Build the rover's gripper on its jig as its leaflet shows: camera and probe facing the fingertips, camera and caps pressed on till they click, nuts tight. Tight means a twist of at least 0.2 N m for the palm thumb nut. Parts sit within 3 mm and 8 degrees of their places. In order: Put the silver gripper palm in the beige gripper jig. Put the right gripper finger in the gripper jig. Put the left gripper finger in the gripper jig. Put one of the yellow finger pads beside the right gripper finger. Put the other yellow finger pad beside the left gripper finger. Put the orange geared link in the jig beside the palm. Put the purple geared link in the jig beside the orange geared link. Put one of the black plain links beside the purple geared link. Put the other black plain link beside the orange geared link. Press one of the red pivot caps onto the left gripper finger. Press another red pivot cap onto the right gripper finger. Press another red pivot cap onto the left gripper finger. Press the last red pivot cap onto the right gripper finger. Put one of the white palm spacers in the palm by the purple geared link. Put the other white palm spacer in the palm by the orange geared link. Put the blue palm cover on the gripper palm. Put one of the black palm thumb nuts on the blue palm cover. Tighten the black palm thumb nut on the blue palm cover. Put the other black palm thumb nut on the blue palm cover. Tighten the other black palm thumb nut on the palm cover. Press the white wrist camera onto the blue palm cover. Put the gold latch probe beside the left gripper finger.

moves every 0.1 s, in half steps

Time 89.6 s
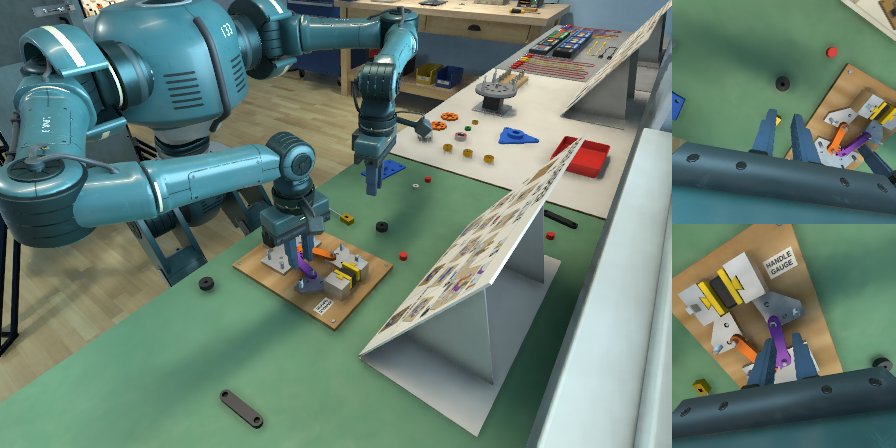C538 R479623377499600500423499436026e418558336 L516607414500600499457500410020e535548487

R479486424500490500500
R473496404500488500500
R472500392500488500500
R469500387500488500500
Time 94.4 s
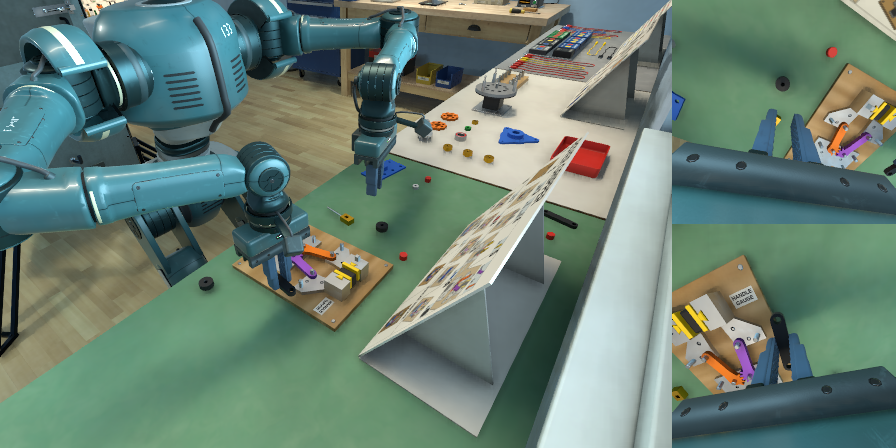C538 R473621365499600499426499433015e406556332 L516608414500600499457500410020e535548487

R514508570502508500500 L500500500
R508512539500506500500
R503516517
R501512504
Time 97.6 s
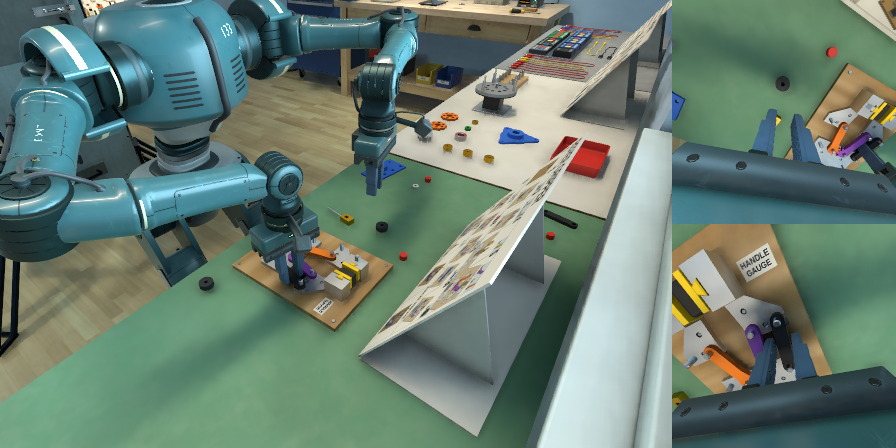C538 R475630375499600500423499436020e413562335 L516608414500600499457500410020e535548487

L511500515500488500510
R500494500 L525500536500472500500
R500486500 L543502558500454500500
R500474500 L560502580500436500500
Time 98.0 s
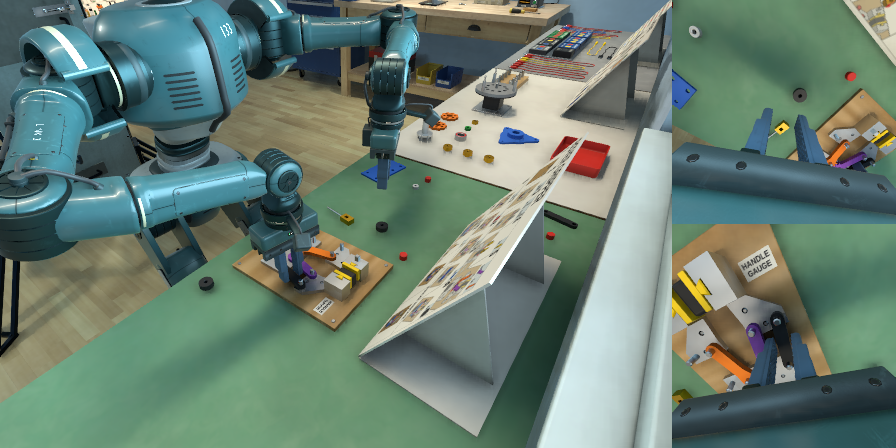C538 R475628375500600500423499436020e413561335 L524608423500600499482499402030e535548496

R500466500 L570500595500424500500
R500470500 L574498602500418500500
R500480500 L576500604500416500500
L578500605502416500500
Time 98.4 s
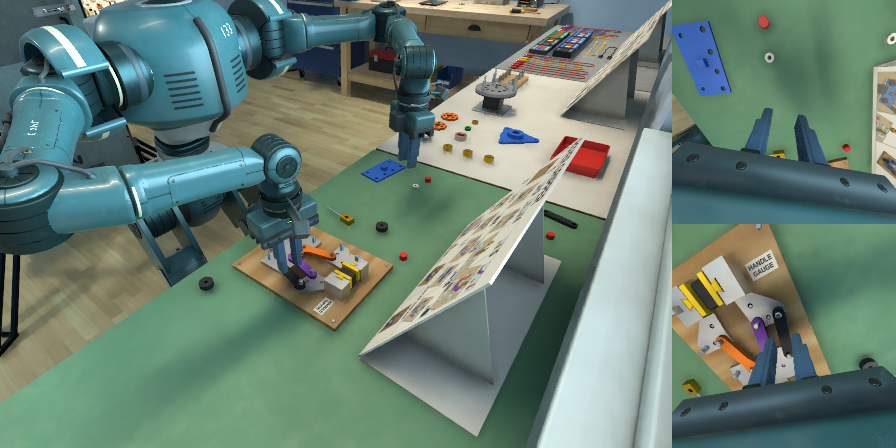C538 R475623375500600500423500436020e413559334 L540608445501600499542499409030e532549518

R500498500 L578500603502416500500e468498581
L578500603500416500500e466494572
L576500602500418500500
L576500604502418500500
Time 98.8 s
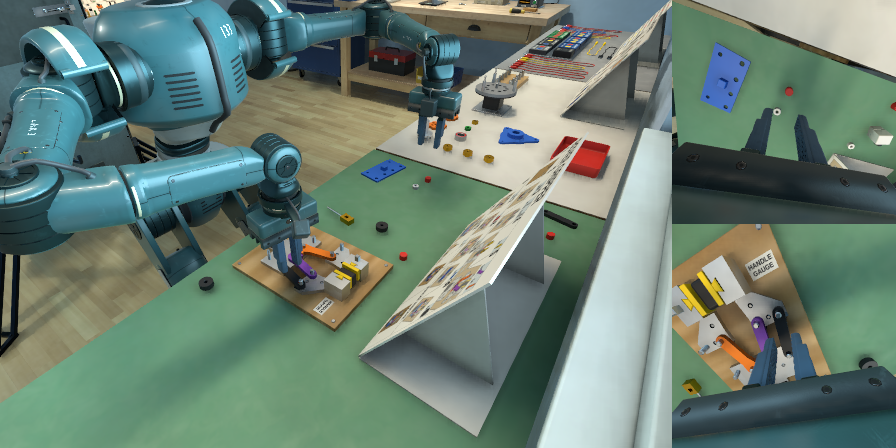C538 R475623375500600500423500436020e413559334 L557608467500600499587499451030e525549534

L576500602502416500500
L578500603502416498500
L578500603500418498500
L578500605500418498500
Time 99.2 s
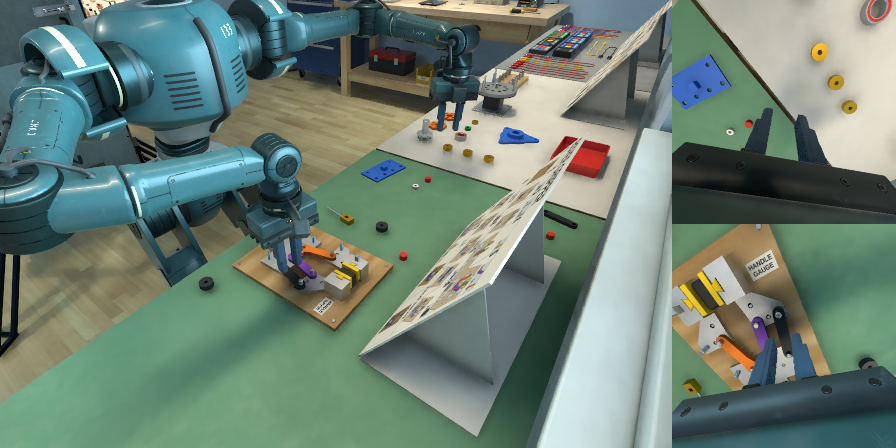C538 R475623375500600500423500436020e413559334 L574608489501600500599499511030e520550542

L576500604500416500500
L576500602502416500500
L577500600502418500500
L577500598500420498500e518496475
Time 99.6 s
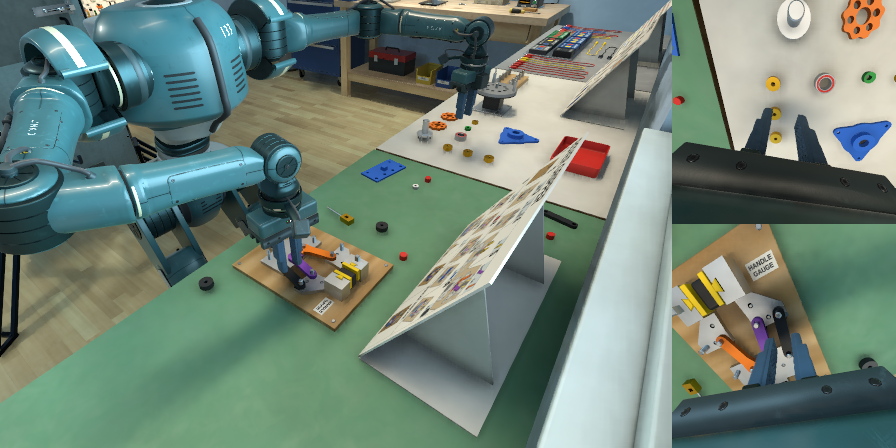C538 R475623375500600500423499436020e413559334 L590608512500600500574500567030e520550542

L572502595500424498500e524496464
L557510576502440498500e530500457
L542520552502456498500
L525522528502476498500
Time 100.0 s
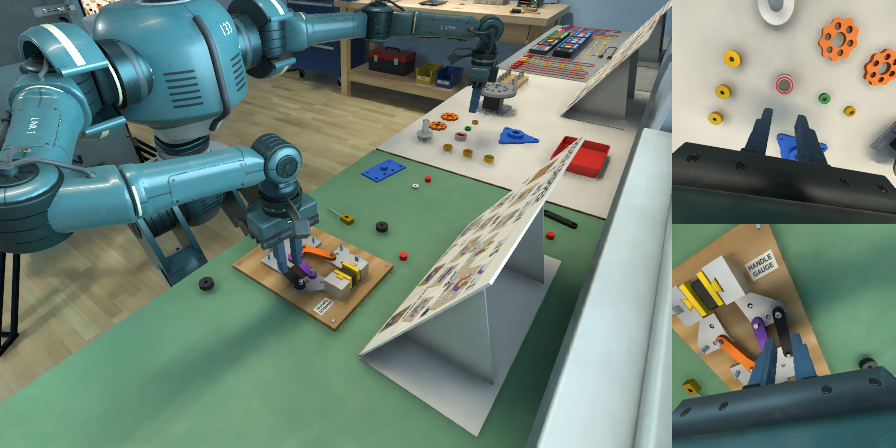C538 R475623375499600500423499436020e413558334 L601610526500600500540500592030e526550533

L510522510500492500500
L504512501500498498500
L502504500
hold
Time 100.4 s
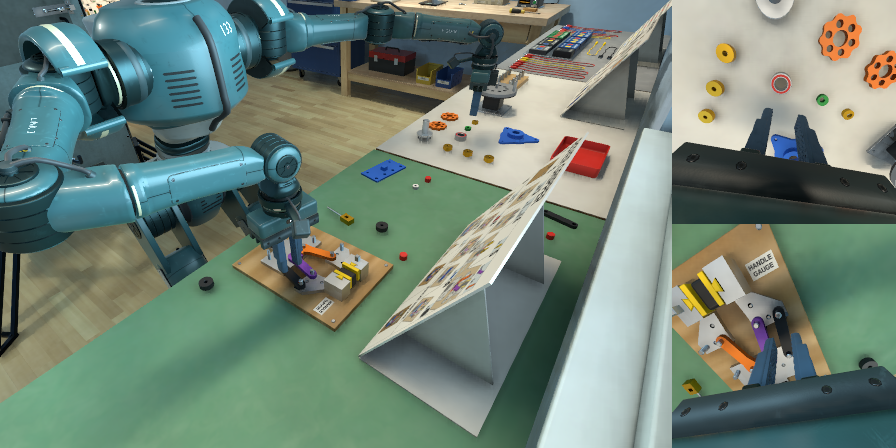C538 R475623375500600500423499436020e413558334 L602613527501600500538500592030e526551532

hold
B500500499
B501500492
B503501479
B505501464
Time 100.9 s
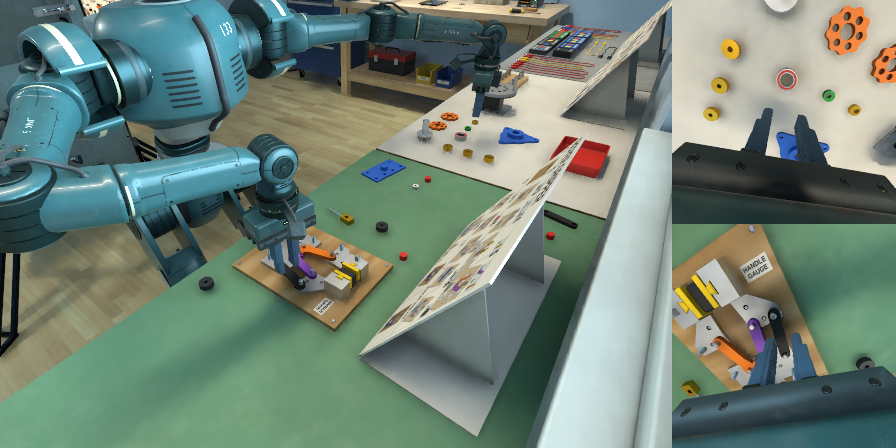C538 R473623373500600500421499439020e410558334 L604613522501600500541500591030e529551529

B506502450
L500500498 B507502439
B508502432
B509502428
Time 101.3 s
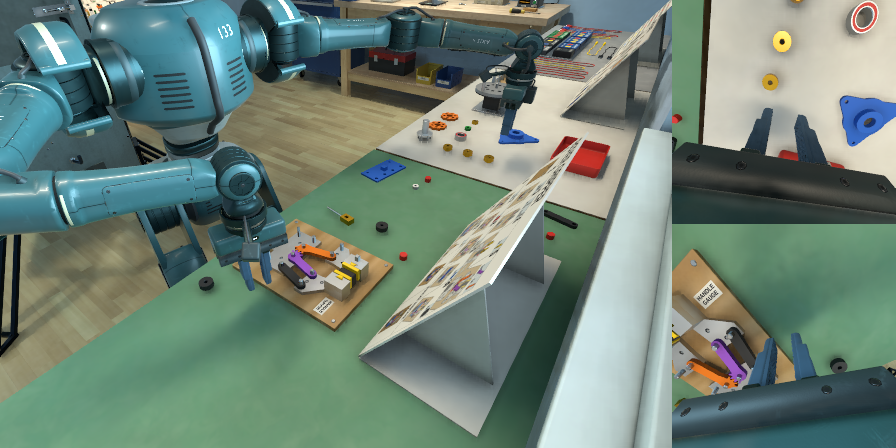C538 R460623363500600500412499453020e391558335 L615613486501600500556500583030e542551506

B509502427
B509502430
B508502437
B507501447
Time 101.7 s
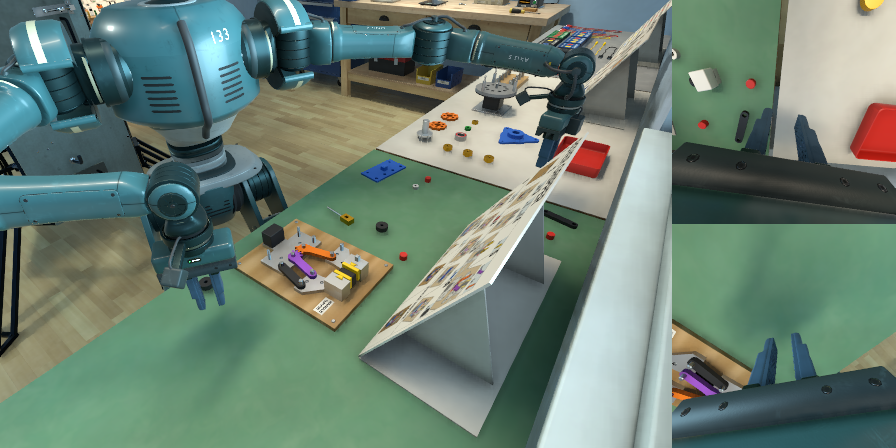C538 R442623353500600500404500472020e369558340 L619613442501600500572499569030e552551476

B505501459
B503501473
B501501487
hold
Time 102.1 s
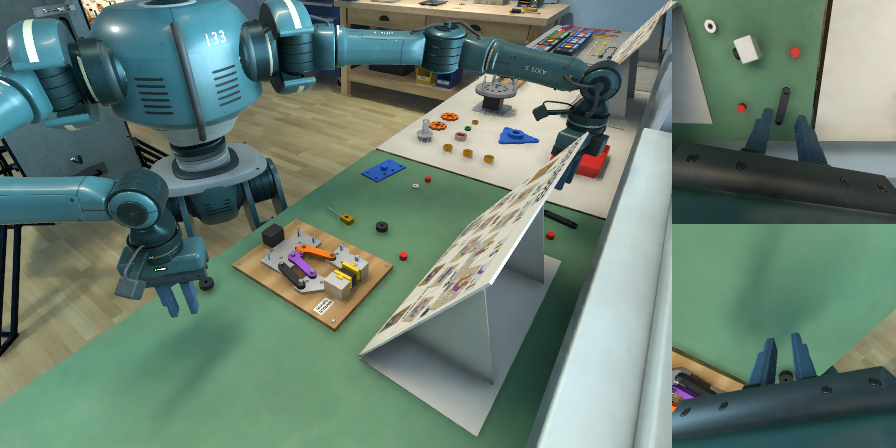C538 R434623350500600500402500481020e360558344 L619613423501600500578499563030e555551463

hold
hold
hold
L502506500
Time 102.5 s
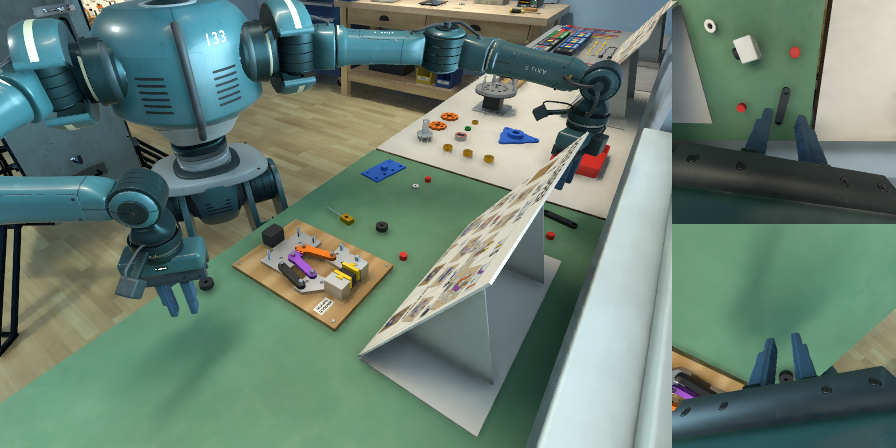C538 R434623350499600500402499481020e360558344 L619613423501600500578499563030e555551463

L502516502
L500532502
L500546500
L500554498
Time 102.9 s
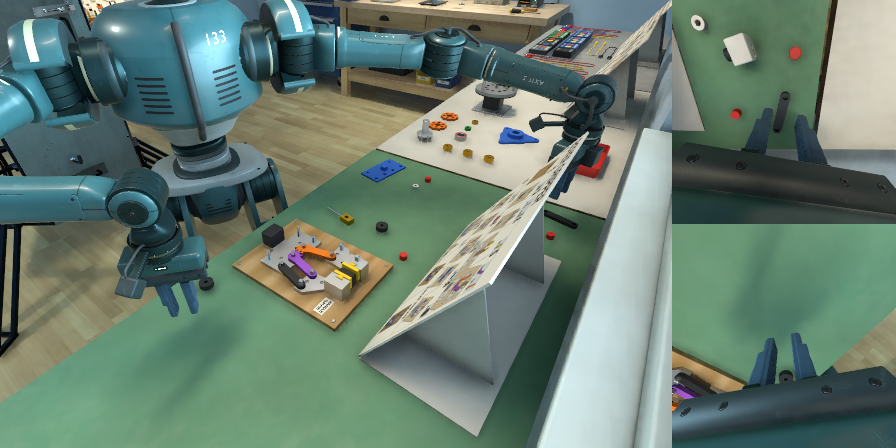C538 R434623350499600500402499481020e360558344 L619621423501600500578500563030e554554462

L500554498
L500554500
L500550500
L500536500
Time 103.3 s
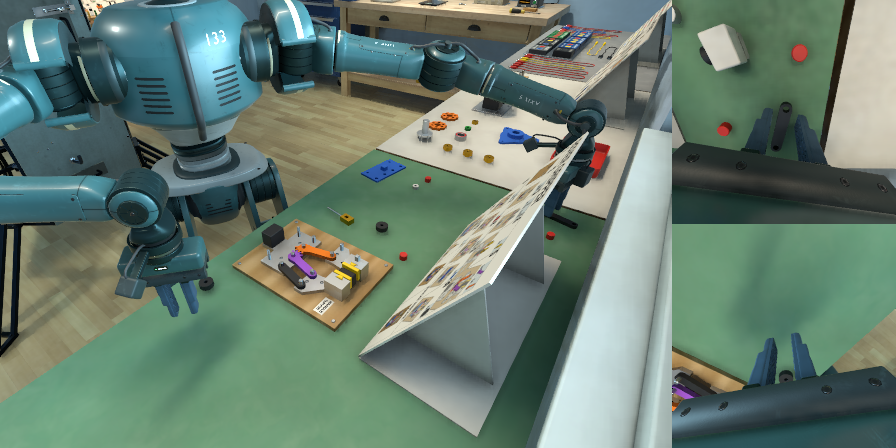C538 R434623350499600500402499481020e360558344 L619632423500600500578500563030e554559458

L500520500
L500508500
L500504500
hold
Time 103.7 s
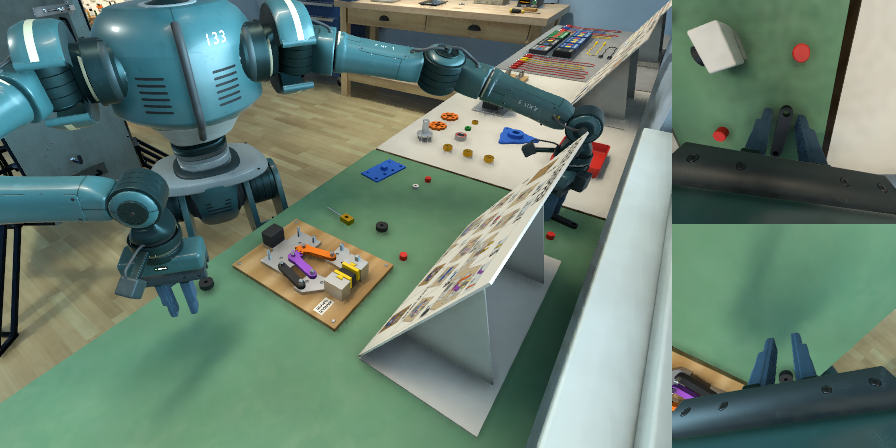C538 R434623350499600500402499481020e360558344 L619634423501600500578500563030e553561457

hold
L500500500500500500470
hold
hold
hold
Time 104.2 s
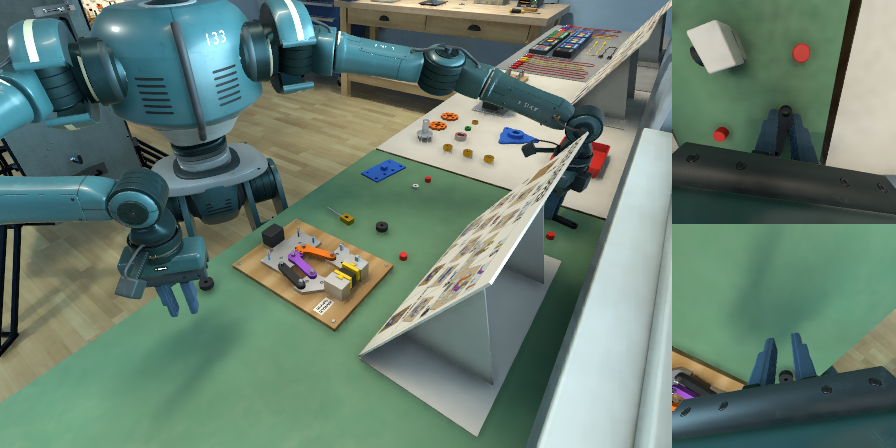C538 R434623350499600500402499481020e360558344 L619634423501600500578500563016e553561457

hold
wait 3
L500490500
L498476500
L489452502500506500500
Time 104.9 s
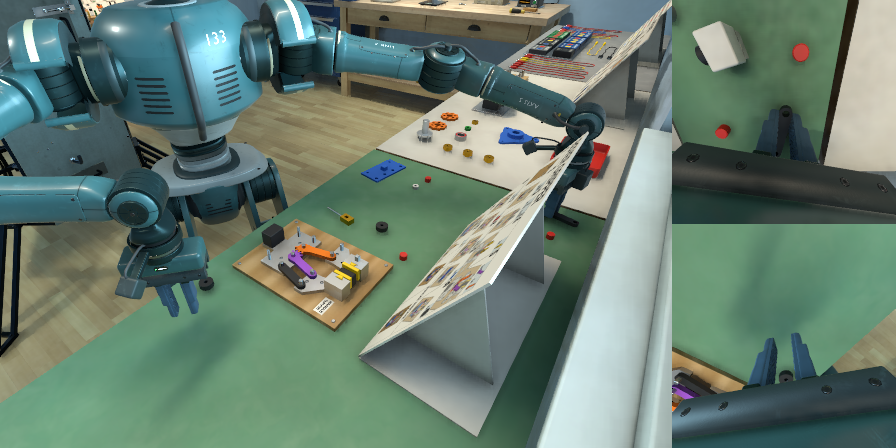C538 R434623350499600500402499481020e360558344 L619631423501600500578500563015e554559458

L479432504500514500500
L458424507500526502500
L435428509500536502500
L414432512500548502500
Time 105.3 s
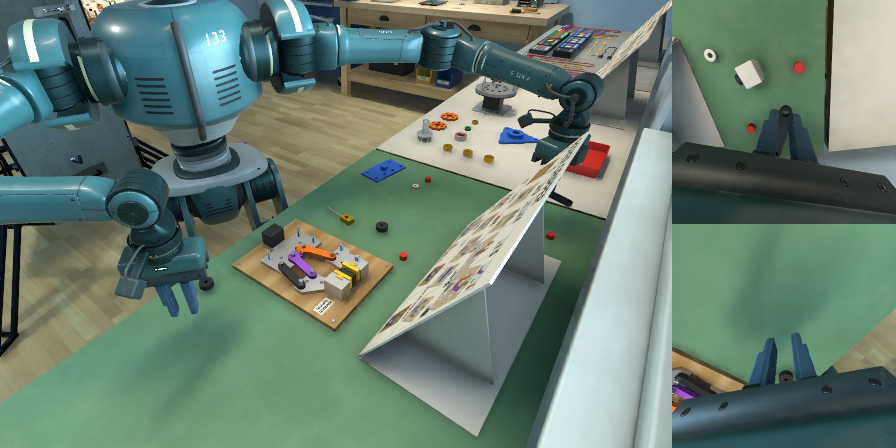C538 R434623350499600500402499481020e360558344 L610616425501600500588499548015e554552475

L395434512500560502500
L383448512502568502500
L377472510502572502500
L374490508500572502500
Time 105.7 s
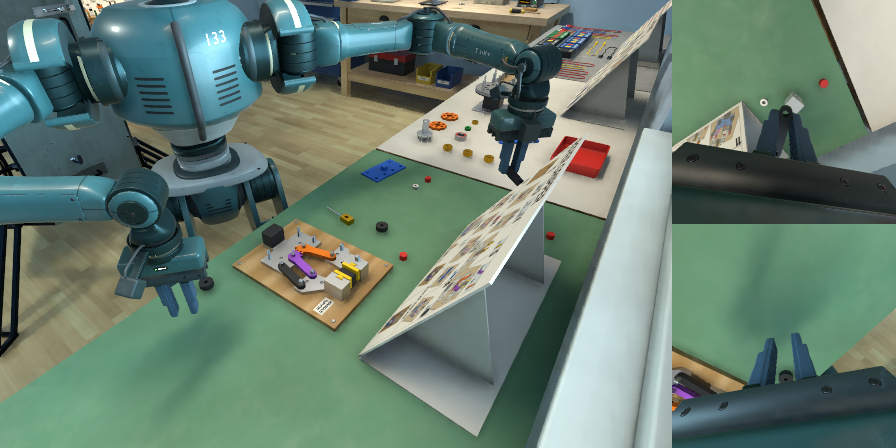C538 R434623350499600500402499481020e360558344 L586605427502600500600498502015e549549494

L372498505499572504500
L371502501501574504500
L372502495502574502500e491502523
L373500489502572502500e496504509
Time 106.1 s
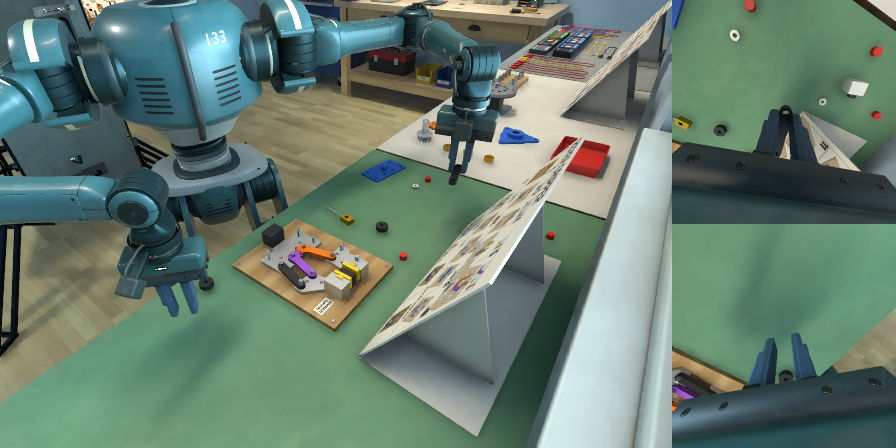C538 R434623350499600500402499481020e360558344 L560605428501600500587499451015e545549502

L375500483500574502500e505502495
L376502478500574502500e513500476
L376502469502574502500e524502454
L380500460502574502500
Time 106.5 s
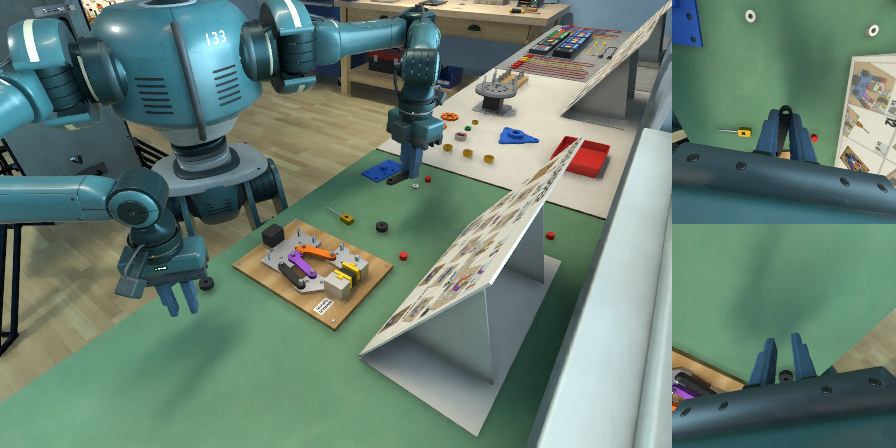C538 R434623350499600500402499481020e360558344 L533605424501600500550499413015e547549498

L384500449500574502500
L391504438500572502500
L399510425502572502500e528502349
L413526418502570502500e513502345
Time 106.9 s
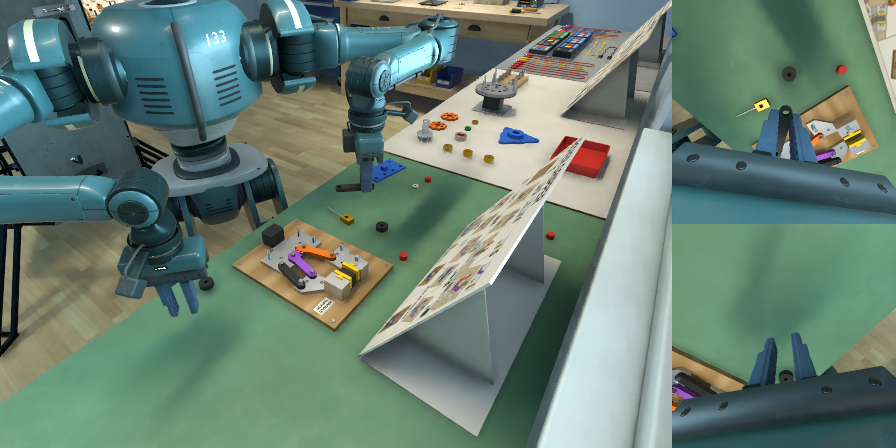C538 R434623350499600500402499481020e360558344 L510606411501600500498500400015e554550471

L428546415500564502500
L448562426498550502500
L469566446498534502500
L484556470498520502500
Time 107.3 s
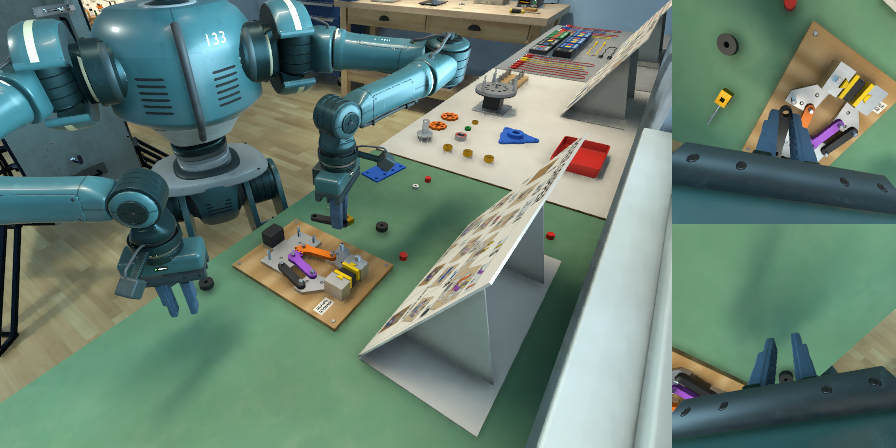C538 R434623350499600500402499481020e360558344 L498617396500600500461500408015e552554447

L495536487
L501518496500502500500
hold
L500502500
